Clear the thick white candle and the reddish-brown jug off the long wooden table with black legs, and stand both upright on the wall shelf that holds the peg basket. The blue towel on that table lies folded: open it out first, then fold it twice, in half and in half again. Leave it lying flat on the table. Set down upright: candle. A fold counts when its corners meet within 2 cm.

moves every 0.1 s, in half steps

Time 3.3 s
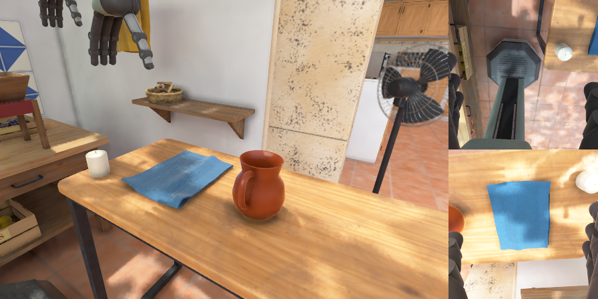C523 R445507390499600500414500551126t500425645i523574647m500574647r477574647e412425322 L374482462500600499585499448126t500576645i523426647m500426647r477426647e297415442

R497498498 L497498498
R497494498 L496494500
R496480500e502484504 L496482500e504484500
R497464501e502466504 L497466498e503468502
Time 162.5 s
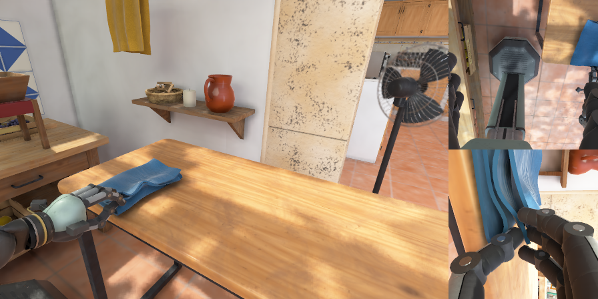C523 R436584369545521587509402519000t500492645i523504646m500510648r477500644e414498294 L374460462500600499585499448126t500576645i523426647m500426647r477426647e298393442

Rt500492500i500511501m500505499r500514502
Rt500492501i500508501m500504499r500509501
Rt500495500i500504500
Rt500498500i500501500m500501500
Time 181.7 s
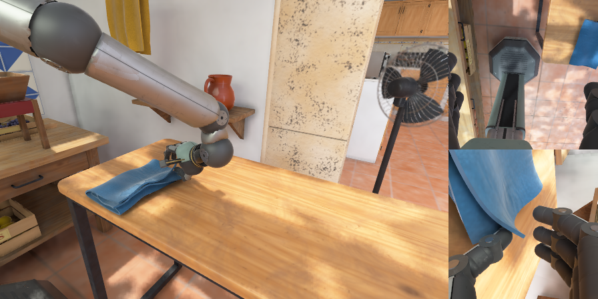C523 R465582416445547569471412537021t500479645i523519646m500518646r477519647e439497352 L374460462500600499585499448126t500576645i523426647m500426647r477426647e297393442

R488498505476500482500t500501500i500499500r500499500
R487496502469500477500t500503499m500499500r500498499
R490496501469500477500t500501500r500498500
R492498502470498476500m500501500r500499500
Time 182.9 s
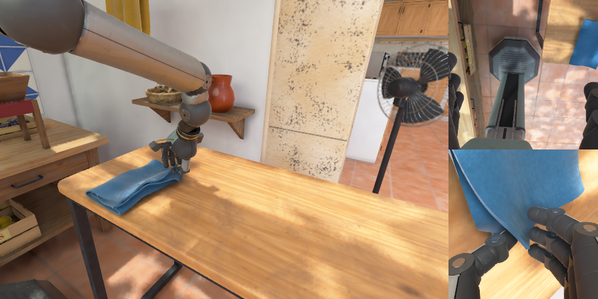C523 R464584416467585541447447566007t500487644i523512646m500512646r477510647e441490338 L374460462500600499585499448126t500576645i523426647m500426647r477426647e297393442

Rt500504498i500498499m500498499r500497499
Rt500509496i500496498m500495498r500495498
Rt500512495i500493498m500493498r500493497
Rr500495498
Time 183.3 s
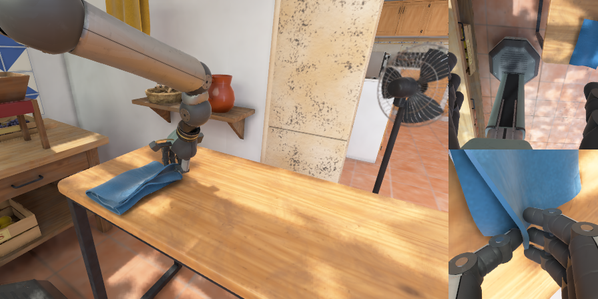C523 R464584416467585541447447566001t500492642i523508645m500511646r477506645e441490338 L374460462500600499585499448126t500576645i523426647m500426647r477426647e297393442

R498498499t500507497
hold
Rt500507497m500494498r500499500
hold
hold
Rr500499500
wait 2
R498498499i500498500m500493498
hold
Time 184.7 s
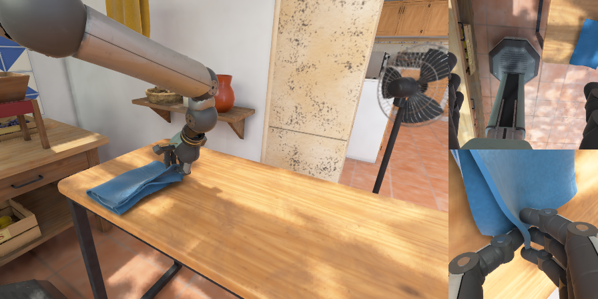C523 R466584415460579547450438560000t500493642i523506645m500511646r477503644e441491340 L374460462500600499585499448126t500576645i523426647m500426647r477426647e297393442

R504502489522496517500
R504502489519496518500t500507497
R503502490520496516500m500492498
R506498494521498515500t500507497i500498499
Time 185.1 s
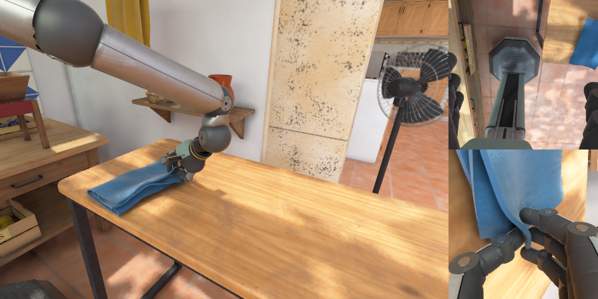C523 R467585413449564557458423548000t500493643i523506645m500511647r477503644e440495353 L374460462500600499585499448126t500576645i523426647m500426647r477426647e297393442

R508496493520498514500r500499500
R504494493513496510500t500508497
R496496491
R494496494502500501500
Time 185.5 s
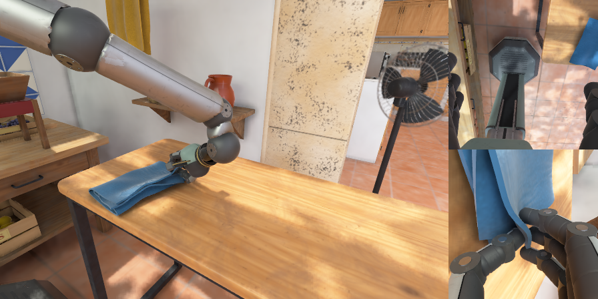C523 R468585412444556560462417541000t500494643i523505645m500512647r477502644e439497361 L374460462500600499585499448126t500576645i523426647m500426647r477426647e297393442

Rm500491497r500499500
Rt500508496i500497499
R496498500r500498499
hold
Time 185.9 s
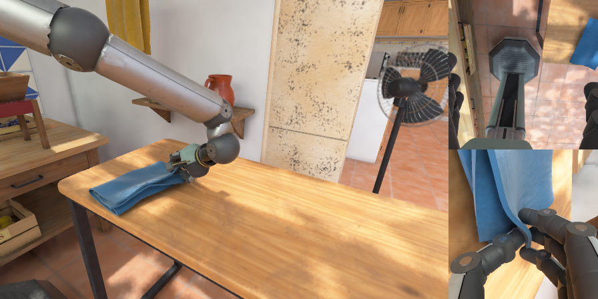C523 R468585412444556561462417541000t500494643i523504644m500512647r477501644e439497361 L374460462500600499585499448126t500576645i523426647m500426647r477426647e297393442

hold
Rm500490497r500499500
Rt500507497i500499500m500491497r500500501
R496494500t500501499i500503501m500495498r500505501
R495490501t500494501i500508502m500501499r500511502
R493490500t500490502i500510502m500503499r500514502
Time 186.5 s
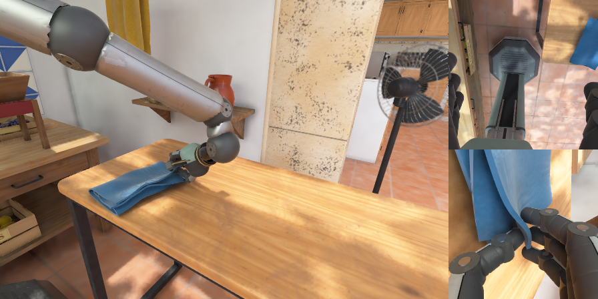C523 R468584412444556561462417541003t500492643i523508646m500512647r477506645e439497361 L374460462500600499585499448126t500576645i523426647m500426647r477426647e297393442

R493490500t500489502m500503499
R493490500m500503500r500506501
R499488497t500496500m500501500
R510488487t500496500i500504500m500504500r500504500
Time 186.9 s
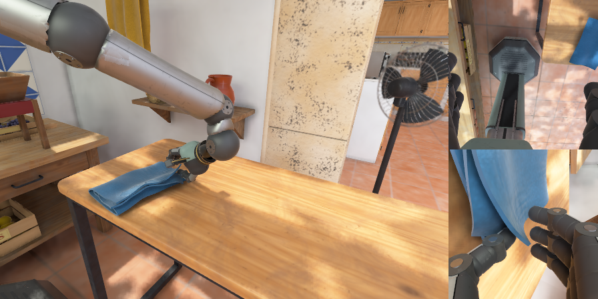C523 R468583412444556561462417541014t500483645i523515647m500515646r477515647e439496360 L374460462500600499585499448126t500576645i523426647m500426647r477426647e297393442

R516488480498500499500t500498500i500503500m500503500r500503500
R517486478496500495500t500495500i500506500m500506500r500506500
R514480480492500491500t500492500i500508500m500508500r500508500
R506472482484498484500t500492500
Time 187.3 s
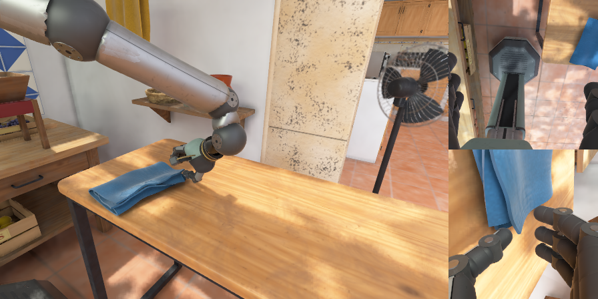C523 R473580407447562558458421545026t500478645i523521647m500521646r477521647e441493358 L375460462500600499585499448126t500576645i523426647m500426647r477426647e297393442

R496468484475496479500i500505500m500505500r500505500e516448440
R489466487472494477500e512450419
R491468492473494475500
R487476502473494475500
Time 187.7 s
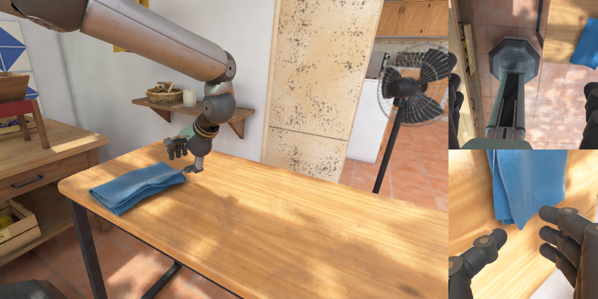C523 R473574405456578544445438556033t500474645i523524647m500525646r477525647e443482342 L374460462500600499585499448126t500576645i523426647m500426647r477426647e297393442

R485482514476494474500
R483488522476492474500
R483490525476492474500
R482490527474494473500
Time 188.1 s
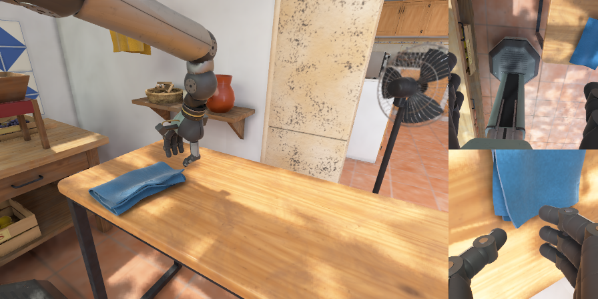C523 R470572409473593524431464563034t500473645i523525647m500525646r477525647e443478339 L374460462500600499585499448126t500576645i523426647m500426647r477426647e297393442

R484492520478496478500
R490494510488498489500
hold
hold
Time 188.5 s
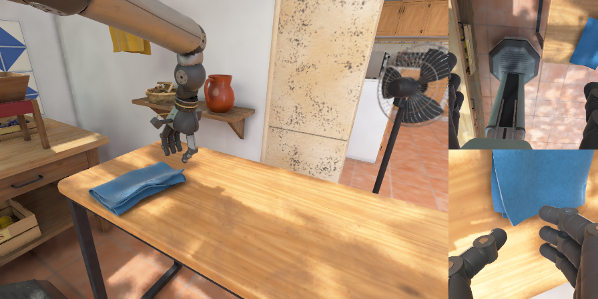C523 R469571411481597517428474564034t500473645i523525647m500525646r477525647e444478341 L374460462500600499585499448126t500576645i523426647m500426647r477426647e297393442

hold
R497498498
R493496505498504499500t500497500i500503500m500503500r500503500
R484492523494514494500t500494500i500506500m500506500r500506500
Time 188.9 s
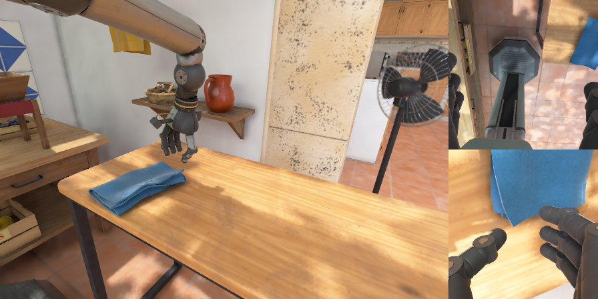C523 R468571412482597516429475566036t500472645i523526647m500526646r477526647e444478341 L374460462500600499585499448126t500576645i523426647m500426647r477426647e297393442

R477490540491522492500t500491500i500510500m500510500r500510500
R474490545489528491500t500489500i500511500m500511500r500511500
R474490545489528491500t500488500i500512500m500512500r500512500
R474488545488528493500t500487500i500512500m500512500r500512500
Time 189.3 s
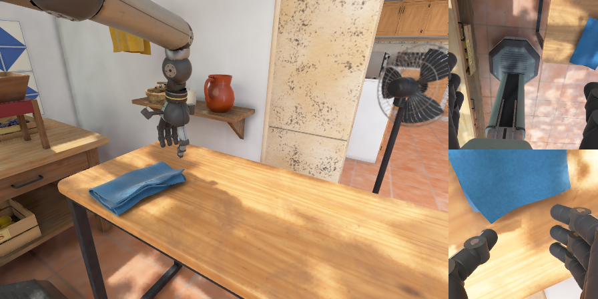C523 R463570422490599511443486581059t500461645i523538647m500538647r477538647e444479347 L374460462500600499585499448126t500576645i523426647m500426647r477426647e297393442

R475488543488528493500t500487500i500513500m500512500r500512500e501496554
R475488543489526491500t500487500i500513500m500512500r500512500e503486559
R474488545489526491500t500487500i500512500m500512500r500513500e500484564
R474488545489528491500t500488500i500511500m500512500r500512500e497486570
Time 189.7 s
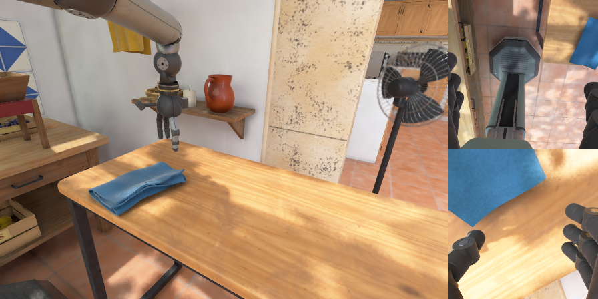C523 R458568431498600503460496592087t500448645i523552647m500552647r477552647e444477359 L374460462500600499585499448126t500576645i523426647m500426647r477426647e297393442

R478490538490538494500m500508500e495482564
R487494518493562496500e497474545
R495496504498584499500e500466523
R499496497501594498500e501466514
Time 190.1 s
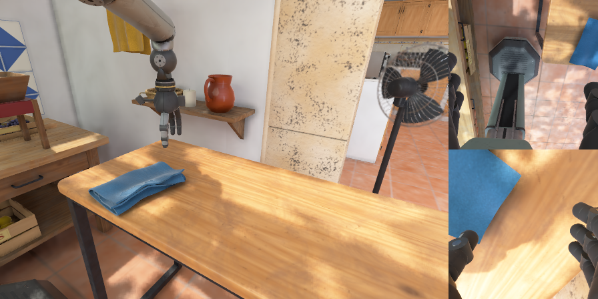C523 R456567435500600499509501600098t500442645i523558647m500558647r477558647e444471368 L374460462500600499585499448126t500576645i523426647m500426647r477426647e297393441

R498498496501596498500e499482509
R497496498503594499500
R496500500502592501500e500500504
R498498499500594500500
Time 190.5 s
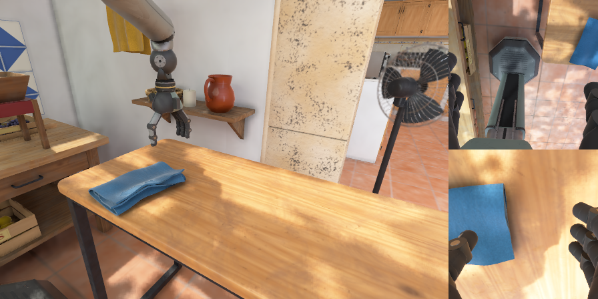C523 R456567435500600500571500570099t500441645i523558647m500558647r477558647e444468368 L374460462500600499585499448126t500576645i523426647m500426647r477426647e297393442

R495500504498582496500
R487514511486550492500e486504556
R480522518477524491500e475496594
R476524525474514489500e465498609
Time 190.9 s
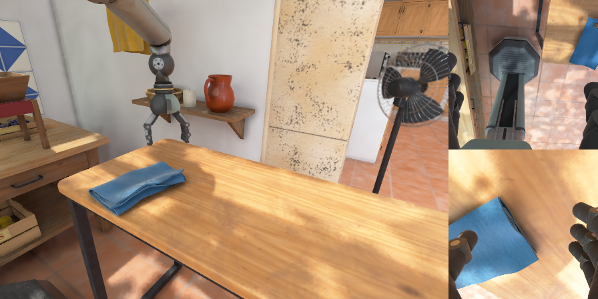C523 R454571437503599488591502542099t500441645i523558647m500558647r477558647e441468378 L374460462500600499585499448126t500576645i523426647m500426647r477426647e297392442

R477526524474514489500e456508611
R481524521474514489500e446514614
R482524519474512489500e432522613
R479524520475512488500
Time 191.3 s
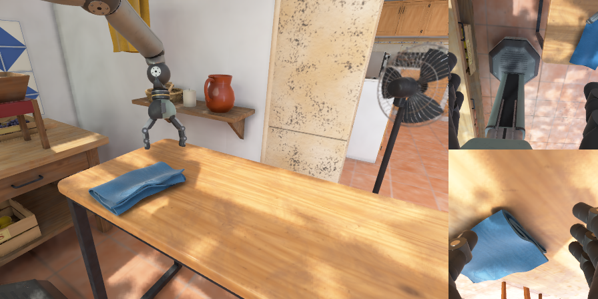C523 R450577442509594468595502533099t500441645i523558647m500558647r477558647e430471401 L374460462500600499585499448126t500576645i523426647m500426647r477426647e297393442

R478524517474512489500
R480522514477512491500
R483520509482510492500e383570582
R488506514
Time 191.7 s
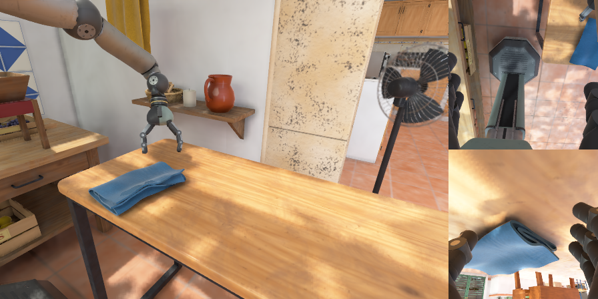C523 R447582444510588453597502525099t500441645i523558647m500558647r477558647e408484420 L374460462500600499585499448126t500576645i523426647m500426647r477426647e297393442

R492494514498500496500
hold
hold
R497498494
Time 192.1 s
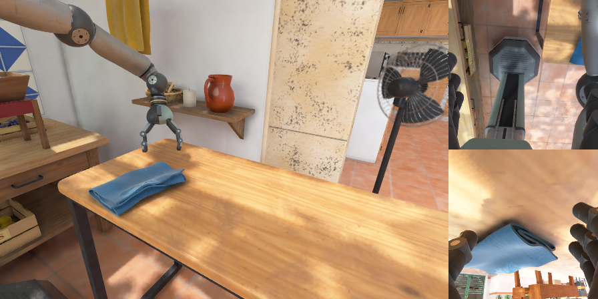C523 R447582446512587452597500525099t500441645i523558647m500558647r477558647e401488424 L374460462500600499585499448126t500576645i523426647m500426647r477426647e297393442

hold
hold
hold
R502498473502498504500t500502500m500499500
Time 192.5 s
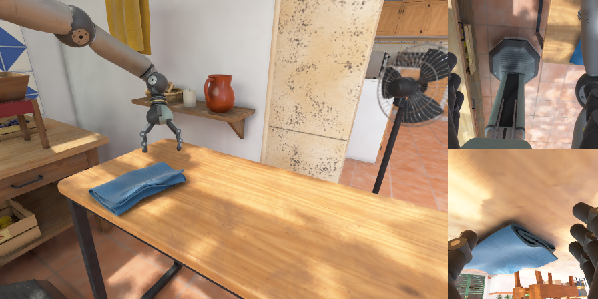C523 R447582446512587452597501525099t500441645i523558647m500558647r477558647e401488424 L374460462500600499585499448126t500576645i523426647m500426647r477426647e298393442

R502490473510490506500t500506500i500497500m500496500r500496500
R504478486518486506500t500509500i500494500m500492500r500493500
R503478488521482508500t500511500i500490500m500490500r500490500
R503480479524480511500i500490500m500489500r500489500
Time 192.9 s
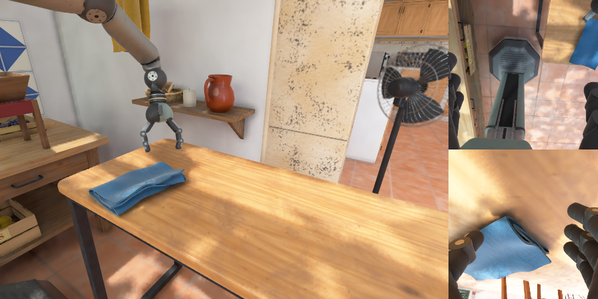C523 R448579442512592463594502534086t500448645i523553647m500551647r477552647e423474409 L375460462500600499585499448126t500576645i523426647m500426647r477426647e297393442

R503476474525478512500i500490500m500488500r500489500
R503476474525478512500t500504500i500490500m500488500r500489500
R504478472524476514500t500505500i500489500m500488500r500489500
R506478473524476514500t500506500i500489500m500488500r500488500
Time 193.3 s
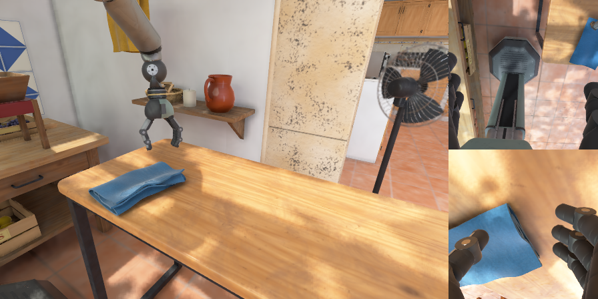C523 R450574437506599485586502552064t500454645i523539647m500536647r477538647e438466387 L374460462500600499585499448126t500576645i523426647m500426647r477426647e297393442

R508478474525478512500t500508500i500489500m500488500r500488500
R508478474525478512500t500508500i500488500m500488500r500488500
R502482480517460510500t500510500i500488500m500495500r500494500
R499490490509430505500t500511500i500494500m500495500r500494500
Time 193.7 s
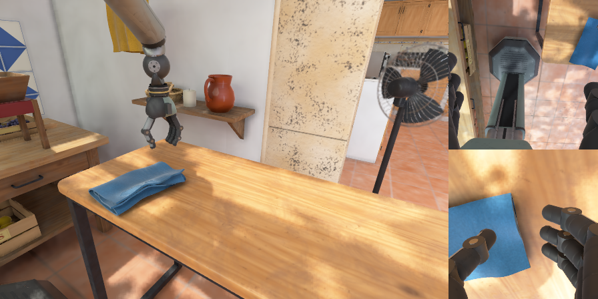C523 R452570433500600501569499573045t500463645i523526647m500525647r477527647e444463369 L375460461500600499585499448126t500576645i523426647m500426647r477426647e297393442

R498496499502412501500t500512500i500495500r500496500e497488505
R497500501498408499500t500502499i500497499r500498499
R497498501498406499500t500505499i500495499m500496499r500495499
R497498498500408500500i500499500m500499500r500499500
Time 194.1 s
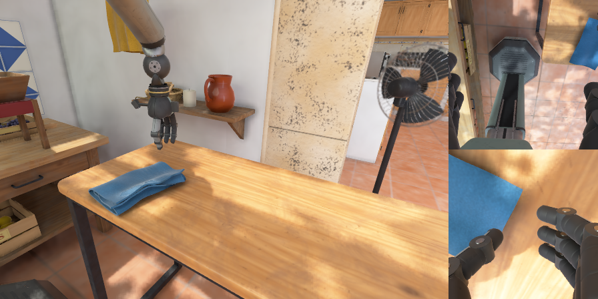C523 R451571434499600501506499600035t500470645i523522647m500522647r477523646e444461369 L374460462500600499585499448126t500576645i523426647m500426647r477426647e297393442

R499496497500408500500t500505500
R498498496498408499500t500505500i500501500m500501500e501506503
R495502493496422495500t500504499i500499499m500499499r500498499
R495512481489450491500t500501500i500501500m500501500r500500499
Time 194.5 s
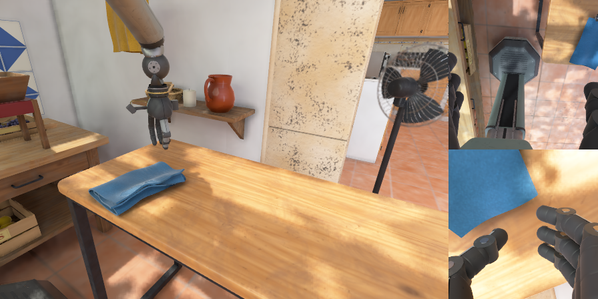C523 R451571432501600500452500588030t500474645i523522647m500522646r477523647e444461369 L374460462500600499585499448126t500576645i523426647m500426647r477426647e297393441

R494518474485468489500t500501500i500501500r500501500
R493520473485472487500r500501500e498510520
R492520470485472487500e496520514 Le503500502
R492518470485474487500e499520513
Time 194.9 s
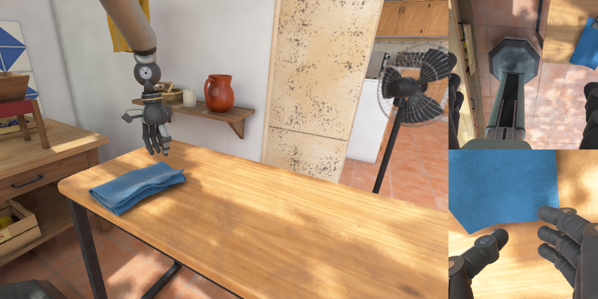C523 R451576426512599489432516572030t500475645i523523647m500523647r477523646e443462372 L374460462500600499585499448126t500576645i523426647m500426647r477426647e297392442

R492520470486474488500
R493520475486476488500
R495522481489484491500
R496524491496492495500
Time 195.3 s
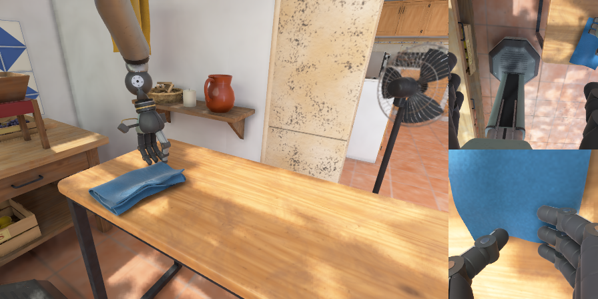C523 R450581421521596484424527559030t500475645i523523647m500523647r477523646e442465375 L374460462500600499585499448126t500576645i523426647m500426647r477426647e297392442

R499526495e499526502
R500526496500500500500e499532497
R500518496
hold
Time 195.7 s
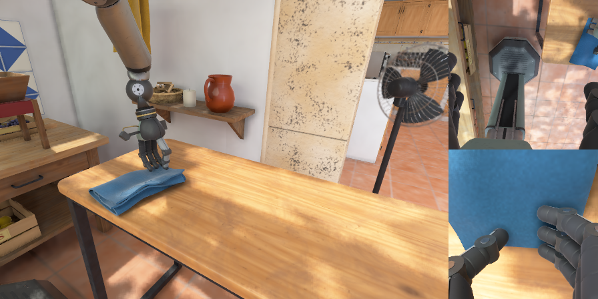C523 R451586420521596484424527559030t500475645i523523647m500523646r477523646e442470375 L374460462500600499585499448126t500576645i523426647m500426647r477426647e297392442

hold
Rr500500501
Rr500501501
R500500496
